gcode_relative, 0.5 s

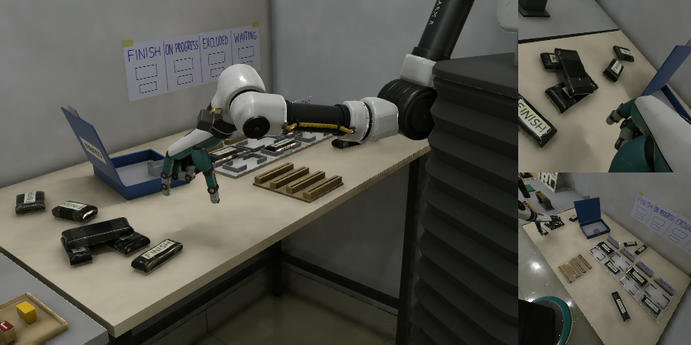R 512 -308 88, 1 0 -100, 73 -68 1, 58, tips 15 -3 125, 15 98 125, 7 44 75, -10 41 66, -21 39 59. Base. Camera 703 575 476, -32 -87 -37, -93 36 -3

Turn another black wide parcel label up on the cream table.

G91 G1 X31.5 Y-7.1 Z0.4 A4.8 B-7.4 C-10.3 S47.8
M100 (thumb) 0.1 1.7 -0.4
M100 (index) 0.2 -5.1 0.1
